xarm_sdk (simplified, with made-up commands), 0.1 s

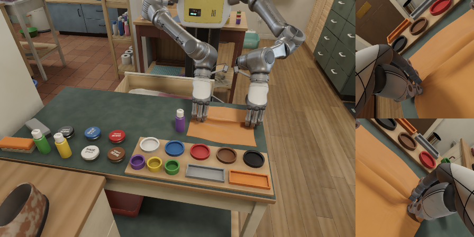R 799 50 823, 2 -7 -100, 100 3 2, 0, tips 19 52 133, 24 67 134, 7 64 135, -11 62 131. L 803 236 822, 2 6 -100, -100 7 -2, 0, tips 19 -51 134, 25 -65 134, 6 -60 136, -11 -59 131. Base. Camera 1506 62 1376, -77 -11 -63, -15 99 0
right.set_servo_cartesian([798.7, 50.5, 822.7, 179.0, 3.8, 91.7])
right.set_gripper_position(0)
right.move_thumb(18.9, 52.0, 133.0)
right.move_index(23.8, 67.3, 134.4)
right.move_middle(6.5, 63.5, 134.8)
right.move_ring(-11.0, 62.1, 131.3)
left.set_servo_cartesian([803.2, 235.8, 822.3, -178.8, 3.6, -94.2])
left.set_gripper_position(0)
left.move_thumb(18.6, -50.6, 133.8)
left.move_index(24.6, -65.4, 134.0)
left.move_middle(6.3, -60.0, 135.8)
left.move_ring(-11.3, -59.0, 131.3)
base.move(0.0, 0.0, 0.0)

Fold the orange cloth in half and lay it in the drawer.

right.set_servo_cartesian([798.9, 50.3, 832.3, 179.0, 3.8, 91.6])
right.move_thumb(21.8, 77.4, 119.5)
right.move_index(22.6, 54.6, 130.1)
right.move_middle(6.5, 55.1, 131.0)
left.set_servo_cartesian([803.4, 236.7, 831.6, -178.8, 3.7, -94.2])
left.move_thumb(21.6, -78.5, 119.7)
left.move_index(22.6, -52.9, 129.2)
left.move_middle(5.7, -48.2, 130.4)
left.move_ring(-11.2, -59.7, 131.3)
base.move(0.1, 0.1, 0.0)
